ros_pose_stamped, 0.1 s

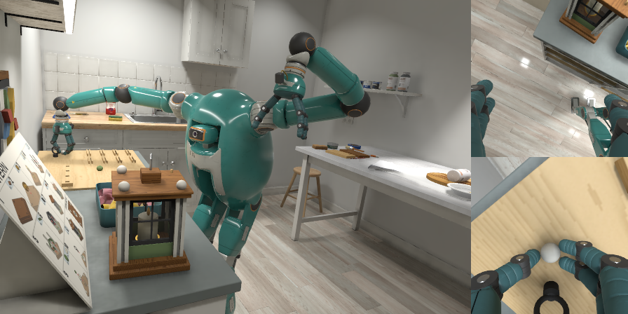R 382 -723 26, 0 0 -100, -55 83 0, 21, tips 0 -20 146, 12 19 146, -12 19 146. L 325 453 338, 30 0 -95, 0 -100 0, 126, tips 0 75 145, 12 -74 147, -12 -74 147. Base. Camera 1078 892 451, -77 -59 -23, -62 78 10
right_pose: {position: {x: 0.3817, y: -0.7230, z: 0.0259}, orientation: {x: 0.288, y: -0.958, z: 0.001, w: 0.002}}
right_gripper: {position: 0.0212}
right_thumb: {thumb_x: 0.0000, thumb_y: -0.0196, thumb_z: 0.1456}
right_index: {index_x: 0.0115, index_y: 0.0190, index_z: 0.1464}
right_middle: {middle_x: -0.0115, middle_y: 0.0186, middle_z: 0.1465}
left_pose: {position: {x: 0.3249, y: 0.4528, z: 0.3383}, orientation: {x: 0.989, y: 0.000, z: 0.150, w: 0.001}}
left_gripper: {position: 0.1261}
left_thumb: {thumb_x: 0.0000, thumb_y: 0.0751, thumb_z: 0.1454}
left_index: {index_x: 0.0115, index_y: -0.0741, index_z: 0.1465}
left_middle: {middle_x: -0.0115, middle_y: -0.0741, middle_z: 0.1465}
base: {forward: 0.0000, left: 0.0000, turn_left: 0.000}

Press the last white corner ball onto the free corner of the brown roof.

right_pose: {position: {x: 0.3816, y: -0.7230, z: 0.0299}, orientation: {x: 0.288, y: -0.958, z: 0.001, w: 0.002}}
right_gripper: {position: 0.0126}
right_thumb: {thumb_x: 0.0000, thumb_y: -0.0146, thumb_z: 0.1456}
right_index: {index_x: 0.0115, index_y: 0.0150, index_z: 0.1464}
right_middle: {middle_x: -0.0115, middle_y: 0.0136, middle_z: 0.1465}
left_pose: {position: {x: 0.3249, y: 0.4527, z: 0.3384}, orientation: {x: 0.989, y: 0.000, z: 0.150, w: 0.001}}
